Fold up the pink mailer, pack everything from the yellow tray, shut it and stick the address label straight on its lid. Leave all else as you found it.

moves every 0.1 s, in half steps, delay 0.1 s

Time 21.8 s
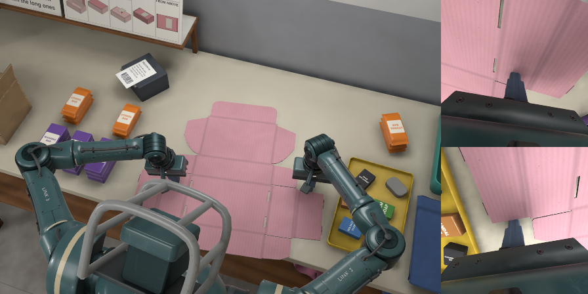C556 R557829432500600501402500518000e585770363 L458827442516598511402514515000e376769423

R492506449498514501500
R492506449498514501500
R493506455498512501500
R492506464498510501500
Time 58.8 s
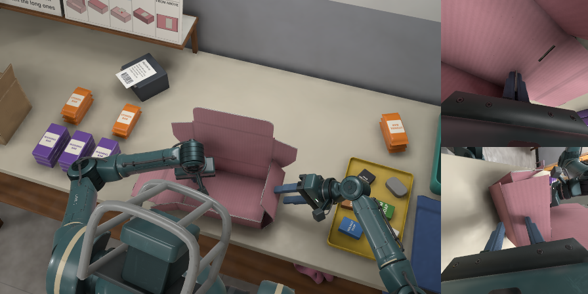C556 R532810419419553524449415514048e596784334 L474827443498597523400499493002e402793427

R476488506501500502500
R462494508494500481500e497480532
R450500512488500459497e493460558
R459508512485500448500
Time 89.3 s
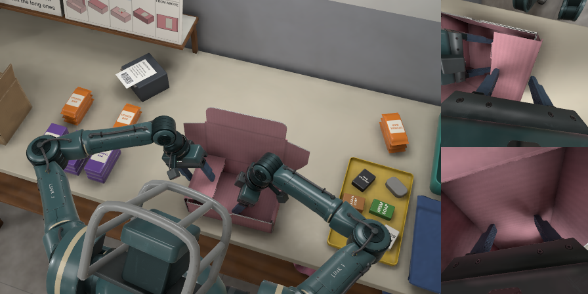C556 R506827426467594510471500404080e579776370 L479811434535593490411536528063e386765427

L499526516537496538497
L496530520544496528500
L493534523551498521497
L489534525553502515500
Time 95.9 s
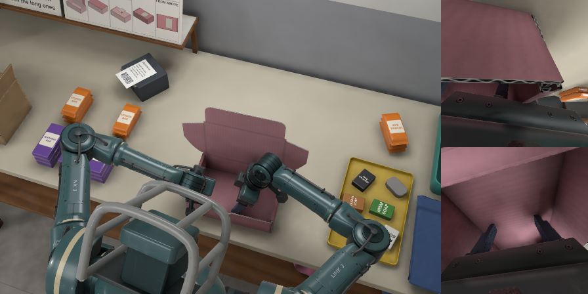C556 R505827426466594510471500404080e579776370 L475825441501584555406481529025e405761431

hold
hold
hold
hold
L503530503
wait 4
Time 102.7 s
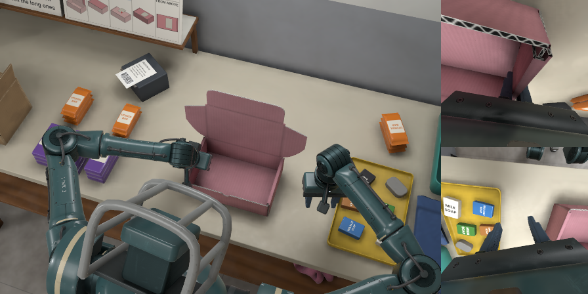C556 R558801406500600501400500502055e595758342 L476822456515587547405499532009e394761429

hold
R520494506500484500500 L502500499500502500505
R543490513500466500500 L502502499500502500519
R559490519500450500500
R565496523500438500500 L500498500
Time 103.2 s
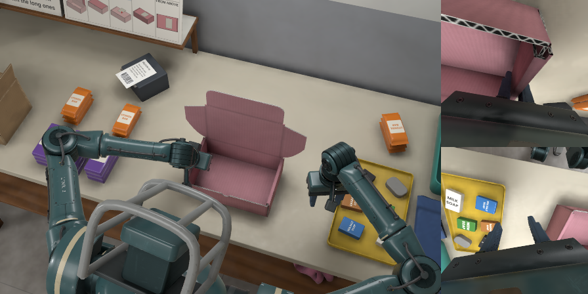C556 R563800408500600501400500491055e595758341 L476822456516587547405500533019e394761429

R570508528500432500500 L498476496495502502500
R570520532499430498500 L498450495486502504500
R562532535499430498500 L493428494479500507500
R553542535500432500500 L484418494475500507500
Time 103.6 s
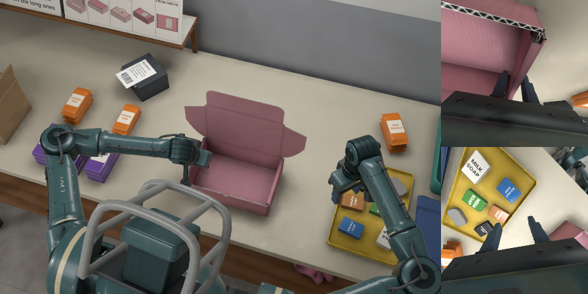C556 R577801413499600500416499446055e595760342 L476817455515589543406500534028e393759429

R543542531502440499500 L456430491474502501500
R533536524502454499500 L426450492477502493500
R517520514502474499500 L408468496477502488500e406502462
L405474499479500488500e409504455
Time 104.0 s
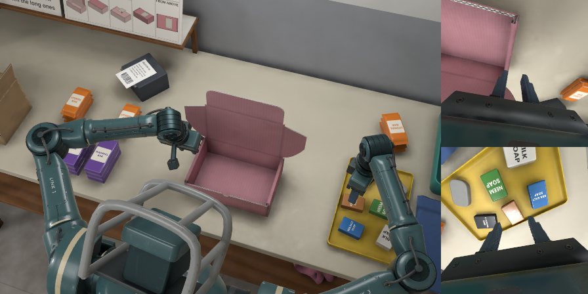C556 R587810420499600500446499416055e594763346 L467802454515595526406505534028e385754426

Re500492500 L406474497480502489500
L410474495480502489500
L423476495482502490500
L440484494486500493500
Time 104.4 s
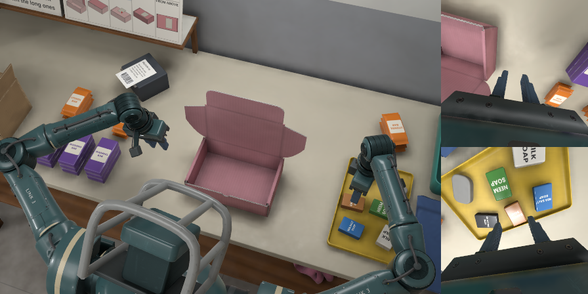C556 R588810420499600500449500414055e594763346 L447796453524597511408519534028e367756416

L466492498492500497500
hold
L500500500
hold
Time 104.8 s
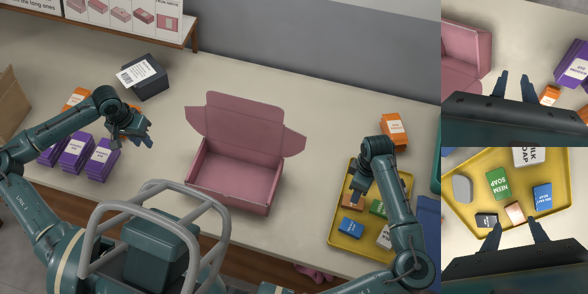C556 R588810420499600500449500414055e594763346 L439794453527596505409524533028e361757411

hold
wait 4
R500498500
hold
hold
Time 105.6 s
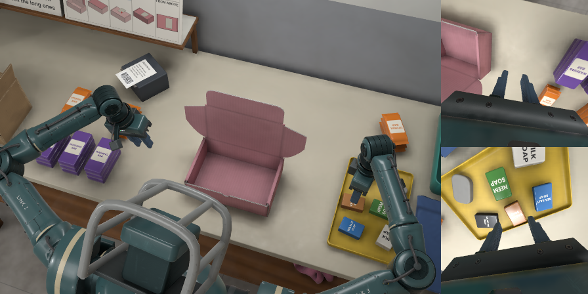C556 R588810420499600500449500414055e594763346 L439794453527596505408524533028e361757412

hold
R498522496499488498500
R498544495499476498500
R499558494500474500500
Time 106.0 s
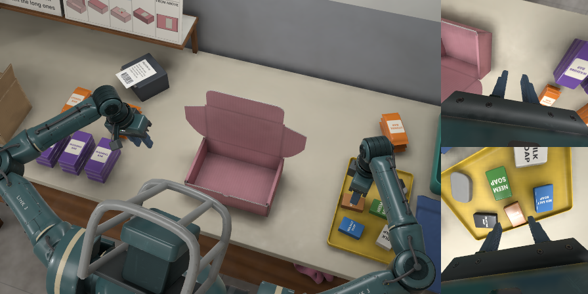C556 R588813420500600500454500411055e594763346 L439794453527596505408524533028e361757412

R499556498500478500500
R497550499500486500500
R497540499
R499524498
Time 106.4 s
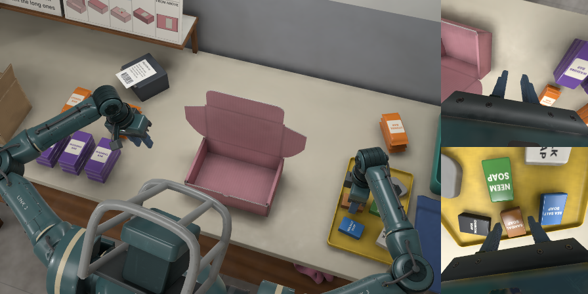C556 R587824420500600500467500406055e594768345 L439794453527596505408524533028e361757412

hold
hold
R498500501500500500495
hold
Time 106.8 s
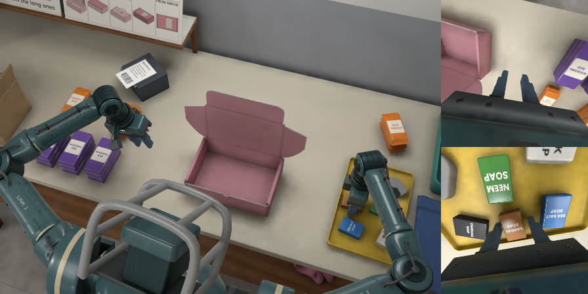C556 R587826419500600500466500406055e595769345 L439794453527596505408524533028e361757412

R500500500500500500495
hold
R500500500500500500495
hold
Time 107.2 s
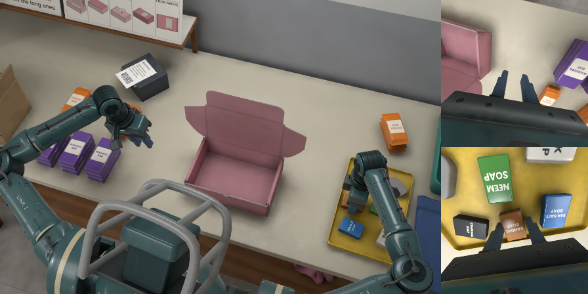C556 R587826420500600500467500406043e595769345 L439794453527596505408524533028e361757412

R500500500500500500495
hold
R500500500500500500495
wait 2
R502478499
R497454499
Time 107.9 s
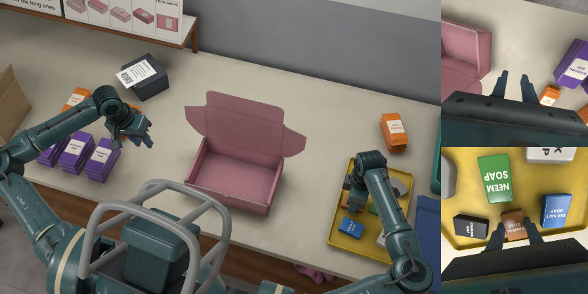C556 R587826420500600500467500406041e595769345 L439794453527596505408524533028e361757412

R471432504
R441422511500504500500e491466519
R413430517499522498500
R395448519500540500500
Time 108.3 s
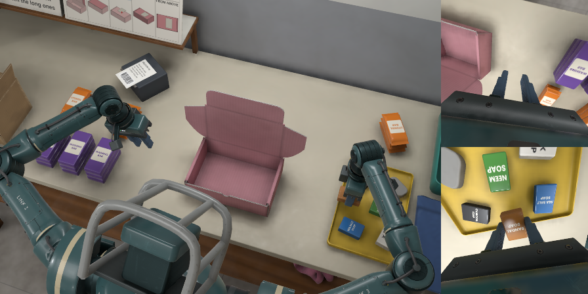C556 R581814420500600500466500406041e594764347 L439794453527596505408524533028e361757412

R385464524500550500500
R385472528500554500500
R382480531500556500500e456482568
R381488532501558502500e450482569
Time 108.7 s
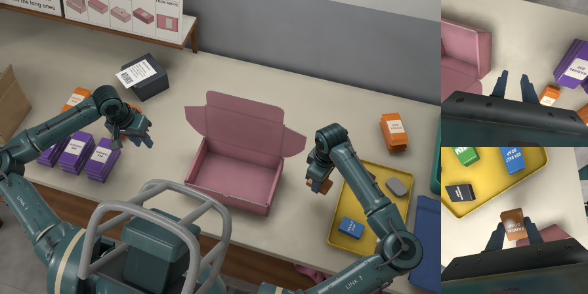C556 R558805425501600500436501423041e588760358 L439794453527596505408524533028e361757412

R382494530501558502500e447488566
R383498527501556502500e441490564
R381502532501556502500e431494566
R382506540500556500500e419494568
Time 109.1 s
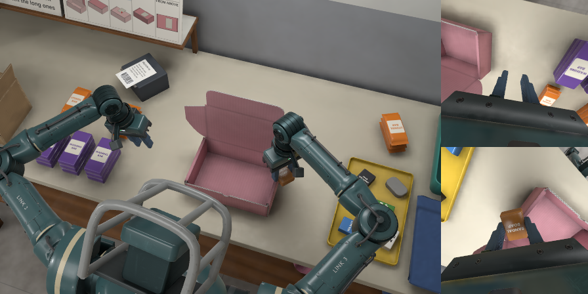C556 R533803432501600500411501455041e577757372 L439794453527596505408524533028e361757412

R388508549500556500500e411498565
R392506553501556502500e404496559
R394508557501558502500
R398510562502556499500
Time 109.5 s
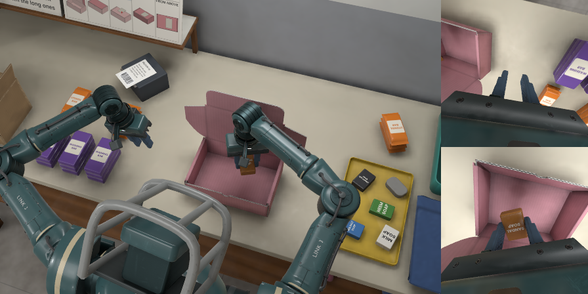C556 R508804441500600499400500495041e558756386 L439794453527596505408524533028e361757412

R416512556502548499500
R437508546503536501500
R469504527503520501500
hold
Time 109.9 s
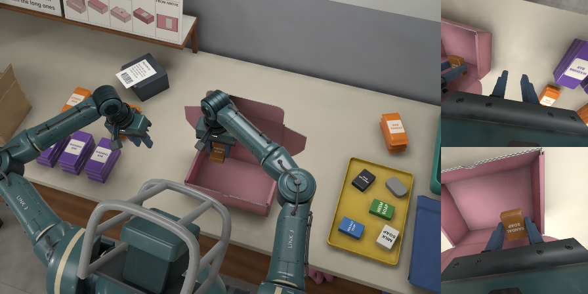C556 R490806453500600499404500529041e535757394 L439794453527596505408524533028e361757412

hold
R503500501
hold
hold
